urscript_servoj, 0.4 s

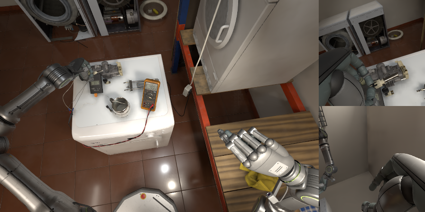R joints 76 17 98 97 -65 -45, 578 60 479, 30 88 -36, -51 47 72, 14, tips 18 33 148, 18 79 149, 7 52 88, -12 48 78, -25 47 71. L joints 1 112 94 84 -57 71, 568 718 196, 24 -16 -96, -60 -80 -1, 0, tips 20 -45 127, 22 -65 129, 8 -53 75, -12 -51 67, -26 -50 61. Torso joints 566. Camera 372 153 965, 31 22 -93, 59 -81 1
servoj([1.3259, 0.3007, 1.7127, 1.6939, -1.1367, -0.7780]) # right
rq_move(224) # right
set_thumb([0.018, 0.033, 0.148]) # right
set_index([0.018, 0.079, 0.149]) # right
set_middle([0.007, 0.052, 0.088]) # right
set_ring([-0.012, 0.048, 0.078]) # right
set_little([-0.025, 0.047, 0.071]) # right
servoj([0.0139, 1.9497, 1.6439, 1.4665, -1.0022, 1.2391]) # left
rq_move(255) # left
set_thumb([0.020, -0.045, 0.127]) # left
set_index([0.022, -0.065, 0.129]) # left
set_middle([0.008, -0.053, 0.075]) # left
set_ring([-0.012, -0.051, 0.067]) # left
set_little([-0.026, -0.050, 0.061]) # left
set_torso([0.566])

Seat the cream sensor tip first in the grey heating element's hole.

set_thumb([0.018, 0.034, 0.148]) # right
set_index([0.018, 0.078, 0.149]) # right
set_middle([0.008, 0.052, 0.088]) # right
set_little([-0.026, 0.046, 0.070]) # right
servoj([0.1314, 1.8516, 1.6354, 1.3683, -1.1302, 1.1978]) # left
rq_move(254) # left
set_thumb([0.023, -0.062, 0.117]) # left
set_index([0.026, -0.047, 0.118]) # left
